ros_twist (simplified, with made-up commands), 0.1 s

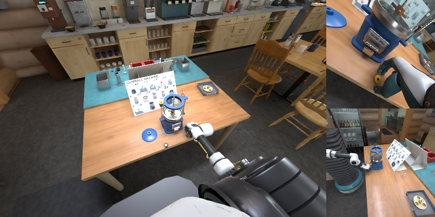R 416 -414 24, 0 0 -100, 100 -7 0, 37, tips 15 21 124, 24 73 126, 6 73 125, -10 40 65, -21 39 60. Base. Head -25 48. Camera 62 -38 839, 61 -28 -74, -42 -91 0

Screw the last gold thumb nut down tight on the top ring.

twist: {linear: {x: 0.001, y: 0.000, z: -0.005}, angular: {x: 0.00, y: 0.00, z: 0.00}}
gripper: {position: 0.037}
thumb: {thumb_x: 0.000, thumb_y: 0.000, thumb_z: 0.000}
index: {index_x: 0.000, index_y: 0.000, index_z: 0.000}
middle: {middle_x: 0.000, middle_y: 0.000, middle_z: 0.000}
ring: {ring_x: 0.000, ring_y: 0.000, ring_z: 0.000}
little: {little_x: 0.000, little_y: 0.000, little_z: 0.000}
cmd_vel: {linear: {x: 0.000, y: 0.000}, angular: {z: 0.00}}
head: {pan: 0.00, tilt: 0.00}
